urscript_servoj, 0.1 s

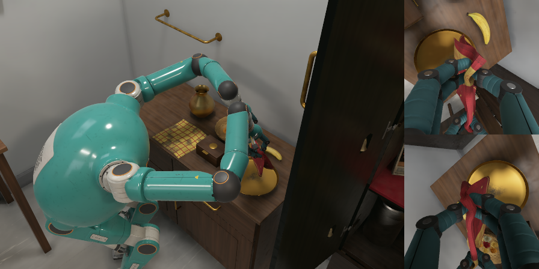R joints 134 56 -73 103 82 -88 -110, 598 -57 210, 41 5 -91, -90 -11 -41, 0, tips 0 -10 145, 12 4 146, -12 4 147. L joints 130 54 -67 105 -102 98 84, 586 67 213, 42 4 -91, 90 10 42, 0, tips 0 5 146, 12 -9 146, -12 -8 146. Torso joints 220. Base. Camera 270 -1040 1213, 8 74 -67, 99 -12 -1
servoj([2.3412, 0.9851, -1.2754, 1.7947, 1.4262, -1.5386, -1.9249]) # right
rq_move(255) # right
set_thumb([0.000, -0.010, 0.145]) # right
set_index([0.012, 0.004, 0.146]) # right
set_middle([-0.012, 0.004, 0.147]) # right
servoj([2.2732, 0.9441, -1.1611, 1.8295, -1.7862, 1.7131, 1.4642]) # left
rq_move(255) # left
set_thumb([0.000, 0.005, 0.146]) # left
set_index([0.012, -0.009, 0.146]) # left
set_middle([-0.012, -0.008, 0.146]) # left
set_torso([0.220])
set_base([0.000, 0.000, 0.0000])

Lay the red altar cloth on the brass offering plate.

servoj([2.3148, 0.9572, -1.2851, 1.7101, 1.3926, -1.4967, -2.0092]) # right
set_thumb([0.000, 0.006, 0.137]) # right
set_index([0.012, -0.008, 0.140]) # right
set_middle([-0.012, -0.009, 0.140]) # right
servoj([2.2563, 0.9253, -1.1829, 1.7647, -1.8236, 1.6968, 1.4462]) # left
set_thumb([0.000, -0.012, 0.137]) # left
set_index([0.012, 0.004, 0.141]) # left
set_middle([-0.012, 0.004, 0.141]) # left
set_base([0.000, 0.000, 0.0001])
